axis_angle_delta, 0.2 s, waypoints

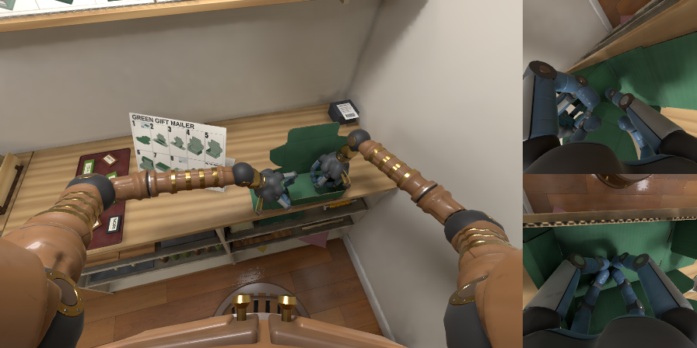R 641 -248 23, -7 33 -94, 55 80 23, 14, tips 0 -15 177, 19 0 179, 0 18 179, -15 0 177. L 567 -88 61, 21 -57 -79, -37 70 -60, 15, tips 0 1 179, 34 0 132, 0 -34 132, -34 0 132. Base. Head 1 57. Camera 103 2 923, 54 1 -84, 2 -100 0

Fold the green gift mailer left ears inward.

right position: 0.0 0.1 -1.1; rotation: 0.98 -0.19 0.09 0.4; gripper: 3.3; thumb: 0.0 -1.9 0.9; index: 0.0 0.0 0.0; middle: 0.0 0.0 0.0; ring: -1.5 -0.3 0.7
left position: 0.6 -2.9 -0.1; rotation: 0.14 -0.06 -0.99 7.1; gripper: 1.4; thumb: 0.0 0.0 0.0; index: 0.0 0.0 0.0; middle: 0.0 0.0 0.0; ring: 0.0 0.0 0.0
base: 0.0 0.0 0.0
